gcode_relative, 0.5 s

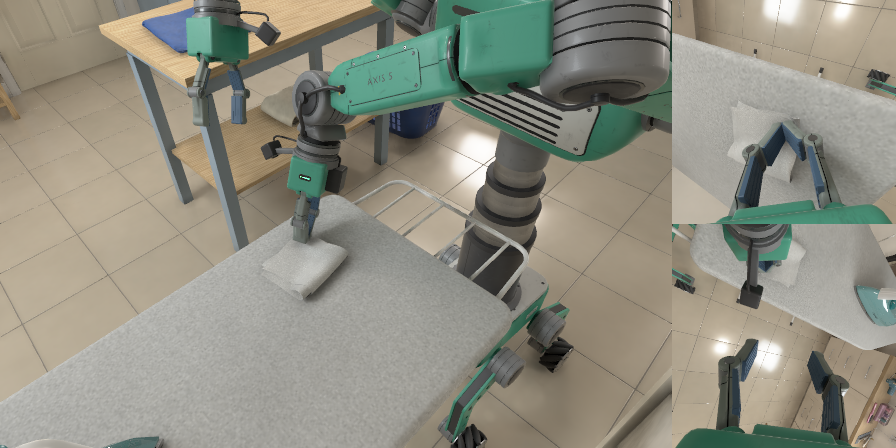R 547 -203 1059, 35 32 -88, 87 24 43, 62. L 515 -66 895, 37 10 -93, -78 -50 -36, 0. Camera 782 378 1413, -43 -57 -69, -78 63 -4

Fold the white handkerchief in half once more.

T1 G91 G1 X-0.1 Y0.0 Z0.0
T2 G91 G1 X1.1 Y7.9 Z22.6 A0.1 B0.1 C0.5 S0.0
